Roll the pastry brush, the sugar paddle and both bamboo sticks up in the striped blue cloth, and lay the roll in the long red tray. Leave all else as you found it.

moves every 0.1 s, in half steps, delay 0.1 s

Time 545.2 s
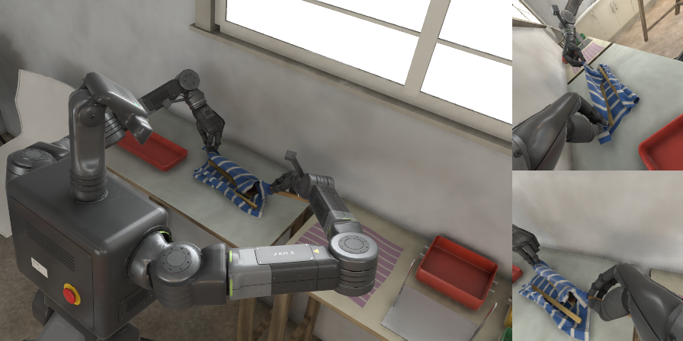C540 R529725499436572526547511587002t516535624i525551624m505553624r489544556l478541551e556671388 L476729550505600496425506565000t513455624i525449626m507445627r490457556l478458551e402697520

R507496495 L493498505
R506496494
R506496492 L493498505
R506496492
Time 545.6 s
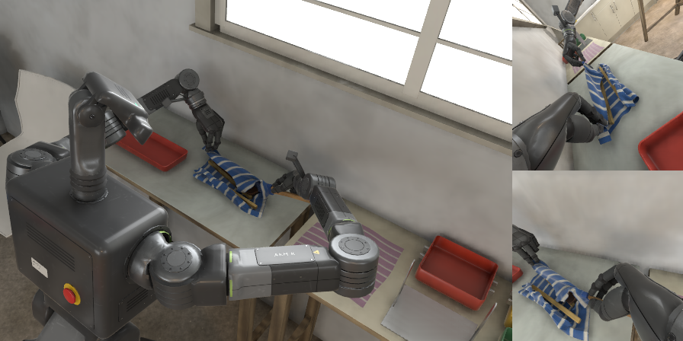C540 R530724498436572526547510587002t516535624i525551624m505553625r489544556l478541551e556672387 L475729551505600496425506565000t513455624i525449626m507445627r490457556l478458551e402697520

R508496493 L491500504
R509498491 L490500506
R509498491
R509496491 L490498506
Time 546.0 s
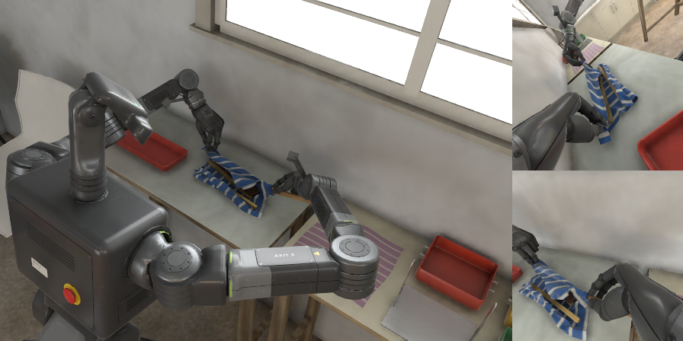C540 R530725498436572526547510587002t516535624i525551624m505553625r489544556l478541551e556672386 L475730551505600496425506566000t513455624i525449626m507445627r490457556l478458551e402697520

R512496490i494483491 L488498505
R512496490
hold
Ri497484492
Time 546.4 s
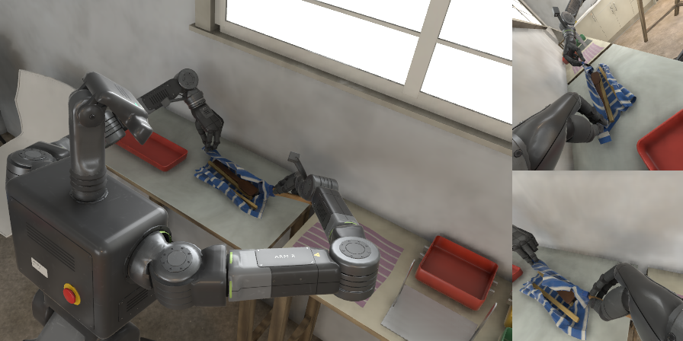C540 R531724497436572526547510588002t516536624i522553624m505552625r489544556l478541551e556672386 L475729551505600496425507566000t513455624i525449626m507445627r490457556l478458551e402697520

hold
hold
Rt498540477i492481490
hold
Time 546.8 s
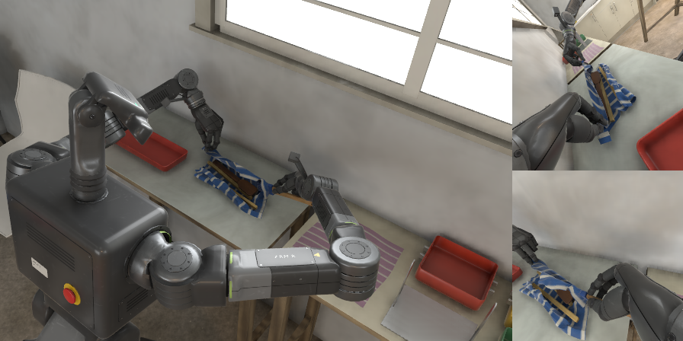C540 R531725497436572526547511588002t519535624i527551624m505552624r489544556l478541551e556672386 L475729551505600496425507566000t513455624i525449626m507445627r490457556l478458551e401697520

hold
Ri495482491
hold
hold
